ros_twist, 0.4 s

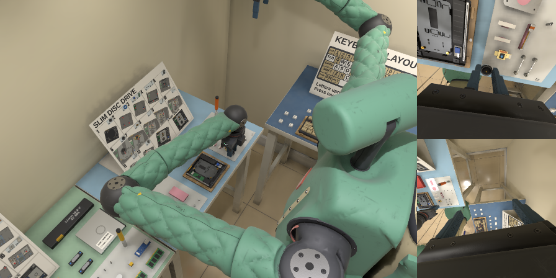R 543 -718 1226, 0 0 -100, 0 -100 0, 110. L 453 -273 846, 0 0 -100, -12 -99 0, 25. Camera 174 535 1978, 27 -57 -78, -90 -44 0

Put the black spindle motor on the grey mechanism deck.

right_twist: {linear: {x: 0.000, y: 0.000, z: 0.000}, angular: {x: 0.00, y: 0.00, z: 0.00}}
right_gripper: {position: 0.110}
left_twist: {linear: {x: 0.046, y: 0.130, z: 0.001}, angular: {x: 0.00, y: 0.00, z: 0.00}}
left_gripper: {position: 0.018}
